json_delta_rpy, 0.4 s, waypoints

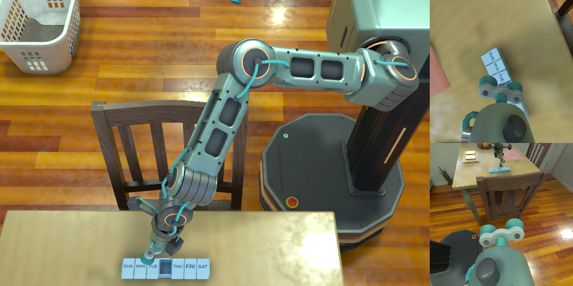R 431 -101 249, 20 80 -57, 97 -8 23, 40. L 602 565 75, 31 18 -93, -61 -71 -35, 40. Camera 458 958 1131, 0 -55 -83, -100 -1 0

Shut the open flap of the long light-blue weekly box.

{"right": {"position": {"x": -0.5, "y": -0.2, "z": 0.3}}, "left": {"position": {"x": 1.9, "y": 18.3, "z": -8.1}, "rotation": {"roll": 0.1, "pitch": -0.2, "yaw": 0.0}}}
